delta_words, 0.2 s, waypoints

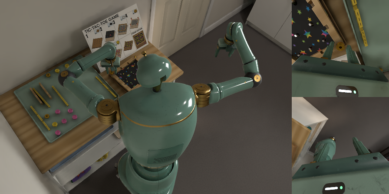R 538 1183 1056, 0 100 0, 100 0 6, 75. L -148 1324 1004, 1 100 0, -100 1 -3, 39. Base. Camera 1386, 5 85 53, 100 -5 0

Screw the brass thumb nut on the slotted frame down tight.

L near 1 ccw 15 B500500500
